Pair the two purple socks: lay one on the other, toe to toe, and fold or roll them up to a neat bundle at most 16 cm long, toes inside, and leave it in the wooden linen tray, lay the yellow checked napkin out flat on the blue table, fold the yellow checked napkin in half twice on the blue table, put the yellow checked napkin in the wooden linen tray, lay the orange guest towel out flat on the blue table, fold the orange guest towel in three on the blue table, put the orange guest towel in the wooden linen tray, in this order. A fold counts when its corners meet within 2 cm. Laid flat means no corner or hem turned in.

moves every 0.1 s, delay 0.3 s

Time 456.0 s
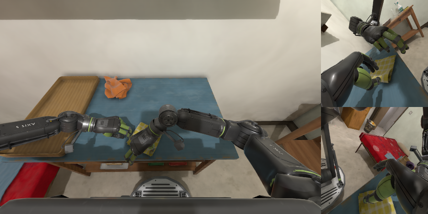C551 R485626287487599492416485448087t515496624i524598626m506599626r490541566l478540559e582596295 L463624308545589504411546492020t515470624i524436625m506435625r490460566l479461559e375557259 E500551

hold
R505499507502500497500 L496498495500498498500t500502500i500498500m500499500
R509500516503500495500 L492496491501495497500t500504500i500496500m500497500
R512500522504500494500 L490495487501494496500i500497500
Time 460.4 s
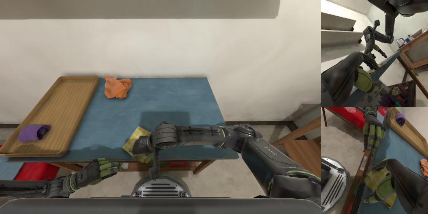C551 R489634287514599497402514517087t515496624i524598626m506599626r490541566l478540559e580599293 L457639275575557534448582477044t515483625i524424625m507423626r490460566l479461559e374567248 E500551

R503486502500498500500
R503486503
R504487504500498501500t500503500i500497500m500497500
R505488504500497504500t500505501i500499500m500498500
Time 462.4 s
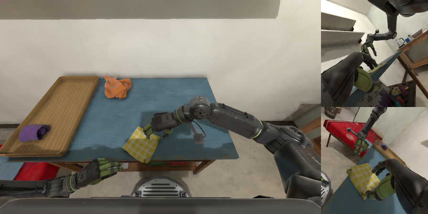C551 R500617304474597498404474492053t515512625i524579626m506579626r490541566l478540559e605590285 L457639275575557534448582477044t515483625i524424625m507423626r490460566l479461559e374567248 E500551

Ri500501500m500501500
R498501500500497499500t500497499i500505500m500505500
R494503500501492497500
R489504500502489496500t500494500i500506500m500506500
R486505501502488496500
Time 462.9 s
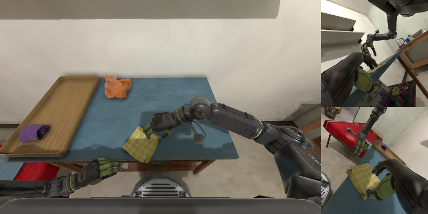C551 R500617304475597498404475490052t515513625i524580625m506580625r490541566l478540559e604590286 L457639275575557534448582477044t515483625i524424625m507423626r490460566l479461559e374567248 E500551

R483506500502488496500t500494500i500506500m500506500
R482507500502488496500
R481507500502488495500t500494500i500506500m500506500
R481508500502488495500
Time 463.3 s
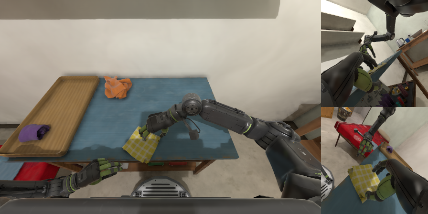C551 R494620304482598497406481473064t515507625i524586625m506587625r490541566l478540559e595590293 L457639275575557534448582477044t515483625i524424625m507423626r490460566l479461559e374567248 E500551

R481509500502488496500t500494500i500506500m500506500
R482509500502488496500
R484508500502488496500t500494500i500506500m500506500
R486508500502488496500e474493510
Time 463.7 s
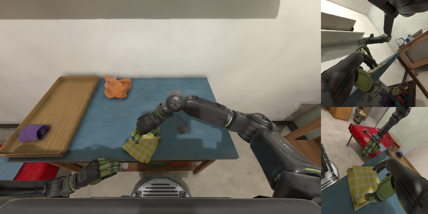C551 R487623304488599496410488458075t515501624i524592625m506592625r490541566l478540559e582590299 L457639275575557534448582477044t515483625i524424625m507423626r490460566l479461559e374567248 E500551

R490509500502488496500t500494500i500504500m500506500
R493508500502488496500i500504500
R497509499502491496500
R500509499502496498500
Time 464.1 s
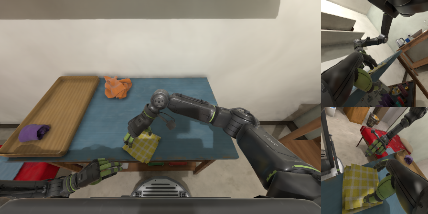C551 R480628305495600497419495442089t515495624i524599625m506598625r490541566l478540559e570588303 L458639275575557534448582477044t515483625i524424625m507423626r490460566l479461559e374567248 E500551

R502509499502499499500
R503509499501500499500 L501499499
R503507499501501499500
R503504500
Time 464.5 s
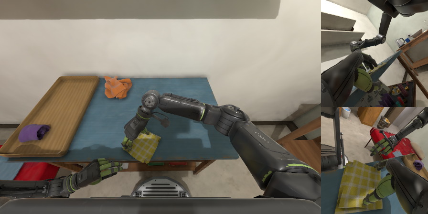C551 R479632305500600500426500433095t515492624i524602625m506602625r490541566l478540559e567588304 L458639275575557534448582477044t515483625i524424625m507423626r490460566l479461559e375567248 E500551

R504503500500500500500
R505502500
R506501500
R506500499
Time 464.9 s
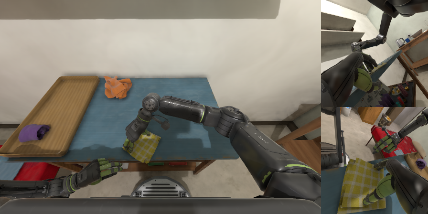C551 R480635305501600501425502434095t515492624i524602625m506602625r490541566l478540559e567589303 L458639274575557534448582477044t515483625i524424625m507423626r490460566l479461559e374567248 E500551

R506500499500500501500
R505500500
R504501499
R502501499
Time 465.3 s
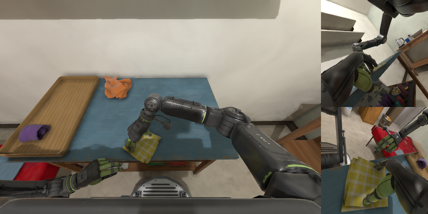C551 R482636305501600501425501434095t515492624i524602625m506602625r490541566l478540559e569589303 L457639274575557534448582477044t515483625i524424625m507423626r490460566l479461559e374567248 E500551

R501501499
R501501499
R501501499500502500500
R501501498500505500500
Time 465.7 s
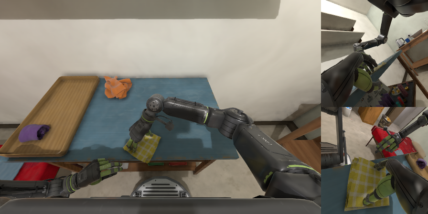C551 R483636305500600501425501434096t515492624i524603625m506602625r490541566l478540559e570589302 L457639274575557534448582477044t515483625i524424625m507423626r490460566l479461559e374567248 E500551

R501500497500507500500m500500501
R501500497500508499500
R501500496500508499500
R501501496500509500500
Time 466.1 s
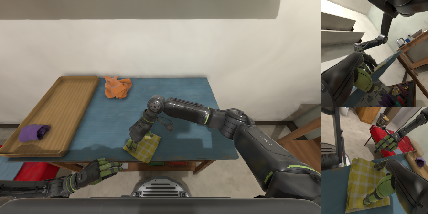C551 R483636304500600500421500438096t515492624i524602625m507602625r490541566l478540559e572590302 L457639274575557534448582477044t515483625i524424625m507423626r490460566l479461559e374567248 E500551

R501501496500509500500
R501501496501508499500
R501501495501508499500
R501501495500508500500m499501500
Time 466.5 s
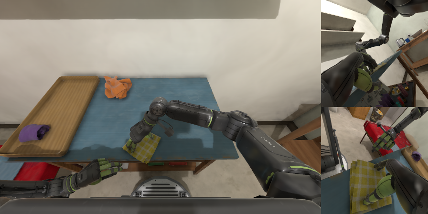C551 R483636303500600500414499448095t515492624i524602625m507602626r490541566l478540559e575591300 L457639274575557534448582477044t515483625i524424625m507423626r490460566l479461559e374567248 E500551

R501501495500509500500
R501501495500509499500
R501501494500508499500
R501501494500508499500m500501500e505500499
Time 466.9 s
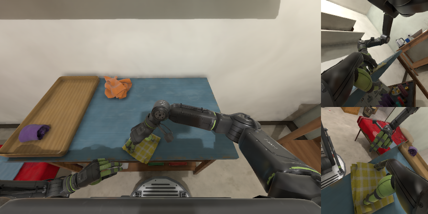C551 R483636301500600500408500461095t515492624i524602625m506602625r490541566l478540559e577593299 L457639274575557534448582477044t515483625i524424625m507423626r490460566l479461559e374567248 E500551

R501501494500508499500
R502501495500508499500
R502501495500508500500
R501501495500508500500
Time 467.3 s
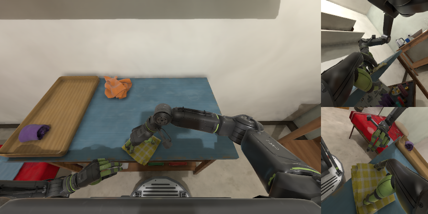C551 R483636299500600500405500470095t515492624i524602625m506602625r490541566l478540559e579593298 L457639274575557534448582477044t515483625i524424625m507423626r490460566l479461559e374567248 E500551

R501500495500509499500
R501500495500509499500
R501501495500508499500
R501501496500508500500
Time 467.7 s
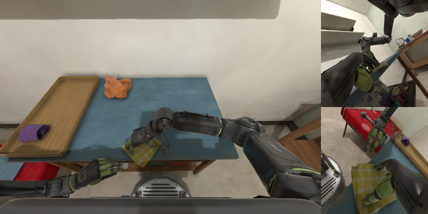C551 R483636297500600500401500484096t515492624i524602625m506603625r490541566l478540559e581595296 L457639274575557534448582477044t515483625i524424625m507423626r490460566l479461559e374567248 E500551

R501501497500508500500
R501500498500508499500m501500500
R502500498500507499500
Rm500499500
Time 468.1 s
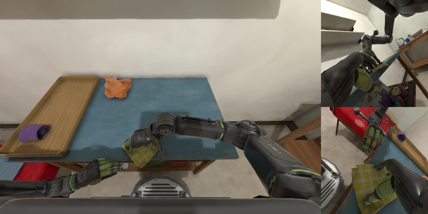C551 R483636296500600500400500496096t515492624i524602625m506603625r490541566l478540559e582597294 L457639275575557534448582477044t515483625i524424625m507423626r490460566l479461559e374567248 E500551

hold
hold
Rm499498500
R500500499
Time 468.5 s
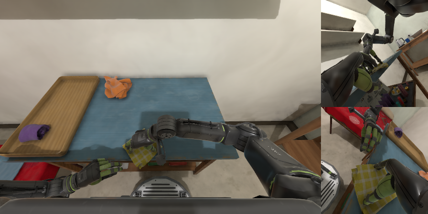C551 R483636295500600500400500500096t515492624i524602625m507603625r490541566l478540559e582598293 L457639275575557534448582477044t515483625i524424625m507423626r490460566l479461559e374567248 E500551

R500500497500502500500t501499500m499498501
R501501494500503500500
R501501493500503499500m500498501
R501501492500503499500
R500501492500503499500
R500501493m501498500
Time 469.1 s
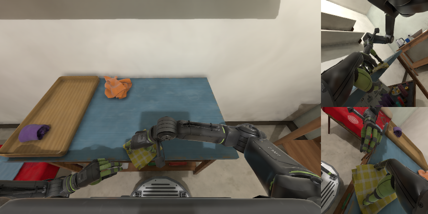C551 R483636294500600500400500504096t515491624i524602625m505603625r490541566l478540559e582599292 L457639275575557534448582477044t515483625i524424625m507423626r490460566l479461559e374567248 E500551

R501501494500502499500t500501500
R501501496500502499500
Rm501499501
R501499499499500500500
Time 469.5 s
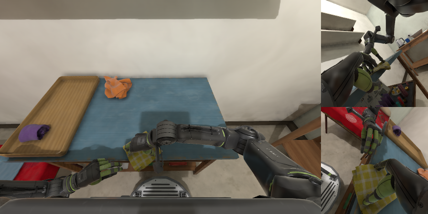C551 R483636291500600501400500508096t515491624i524602625m506602625r490541566l478540559e582600291 L457639275575557534448582477044t515483625i524424625m507423626r490460566l479461559e374567248 E500551

R501497499m502499501
R501493500500500500500
R502487501
R502484501500500501500m499501499
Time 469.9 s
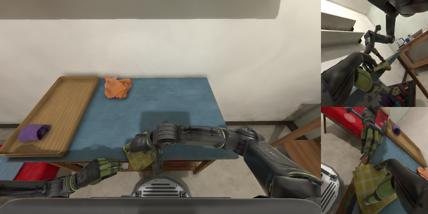C551 R483636290500600500400500509095t515492624i524602625m507602626r490541566l478540559e582601291 L457639275575557534448582477044t515483625i524424625m507423626r490460566l479461559e374567248 E500551

R502484500
R503485501500499502500t500504501
R506486503500499503500t500511502i500496501m500497500r500500499l501500499
R511487505500498504500t500505500i500496500m500495500r500499500l501499501
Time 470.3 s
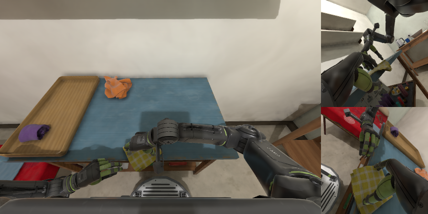C551 R484629291499600500400499509095t515492624i524602625m507602625r490541566l478540559e582599293 L457639275575557534448582477044t515483625i524424625m507423626r490460566l479461559e374567248 E500551

R515487507500498504500m500495500
R519486508501498505500t499500499i500498499m500495500r500500501l500500501
R522487509501498505500t499502499i500497499m500496500
R523487510500498504500t500505500i500496500m500495500
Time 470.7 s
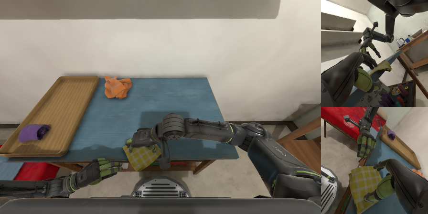C551 R488624293493600500400493506084t515498624i524598626m506597625r490540566l479539560e588596293 L457639274575557534448582477044t515483625i524424625m507423626r490460566l479461559e374567248 E500551

R524487511500498504500i500494500m500495500
R523488510500498504500t500505500i500494500m500495500
R522489509500498505500t500504500i500495500m500495500
R519491508500498505500t500505500i500494500m500495500
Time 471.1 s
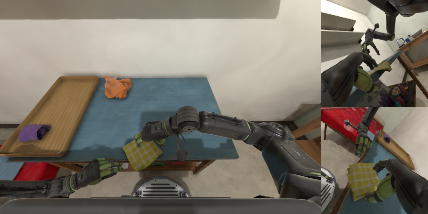C551 R498618298486599501401486503074t515503624i524592625m506591625r490540566l479539560e600591289 L457639274575557534448582477044t515483625i524424625m507423626r490460566l479461559e374567248 E500551

R516493506500498504500t500502500i500498500m500499500
R510495504500499503500t500509500i500495500m500497500r500500499l500500499
R505497502t500504500i500498500
Rt500510500i500494500m500494500r500500498l500500498
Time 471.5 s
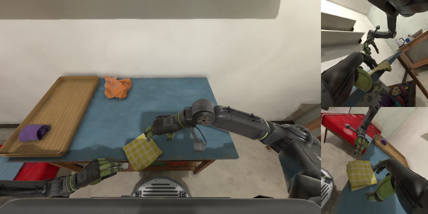C551 R505615301480598501402480500064t515507624i524586625m506587625r490540566l479539560e609587285 L457639275575557534448582477044t515483625i524424625m507423626r490460566l479461559e374567248 E500551

Rt500498500i501500500m500499500r500500501l500500501
Ri500501500r500500501l500500501
L503500499500499499500t500502500i500498500m500498500
L507502497502497496500
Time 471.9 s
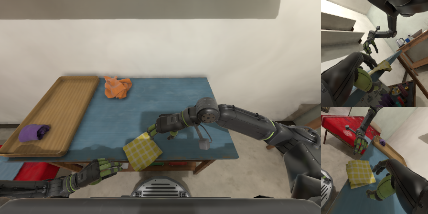C551 R505614302479598500402479500053t515515624i524582625m506582625r490540565l479539559e610586284 L457639274575557534448582477044t515483625i524424625m507423626r490460566l479461559e374567248 E500551

L511504496503496494500t500504500i500496500m500496500
Rt500499500 L514506495503495494500
L516505495503495494500t501504500i500496500m500497500
L516504495503495494500i500498500
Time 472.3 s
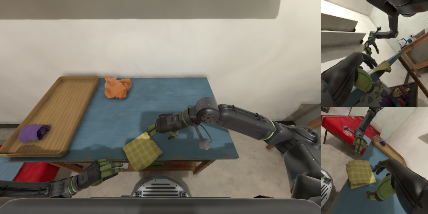C551 R505614302479598500402479500059t515510624i524584625m506584625r490540566l479539560e610586284 L460640274577552537453585477049t514485625i524421625m507421626r490460566l479461559e376571250 E500551

L515503498503496496500
L515501500
L514500503
L514500506
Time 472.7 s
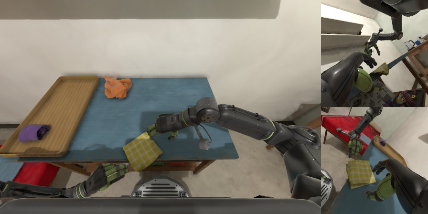C551 R505614302479598500402479500059t515509624i524584625m506584625r490540566l479539560e610586284 L467642273578544545462590478055t515489625i524418625m507418626r490460566l479461559e380581252 E500551

L515499508
L515499508
L514499509
L513500509
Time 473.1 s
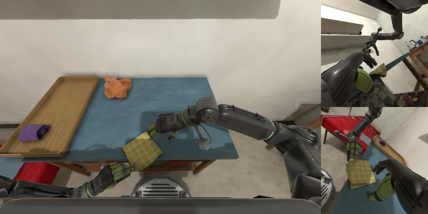C551 R505614302479598500402479500059t515509624i524584625m506584625r490540566l479539560e610586284 L473642275578544545462590478055t515489625i524418625m507418626r490460566l479461559e381584254 E500551

L512499508
L509499507
L506499504t500495500i500505500m500505500
L503499501
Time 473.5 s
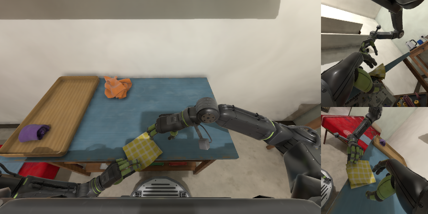C551 R505614302479598500402479500059t515509624i524584625m506584625r490540566l479539560e610586284 L478642279578544545462590478055t515489625i524418625m507418626r490460566l479461559e383586256 E500551

L501498500t500490500i500507500m500506500
L501497500t500496500i500505500m500506500
L501497500t500489500i500511500m500511500
L500497500t500496499i500503500m500503499
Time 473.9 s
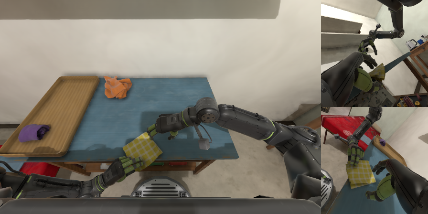C551 R505614302479598500402479500059t515509624i524584625m506584625r490540566l479539560e610586284 L479642280578544545462590478045t515483625i524423625m507423626r490460566l479461559e384587257 E500551

L500497499i500504500m500505500
L500497499t499490500i500506500m500506500
L500497499t499497500i500506500m500505500
L501497500t500496500i500506500m500506500
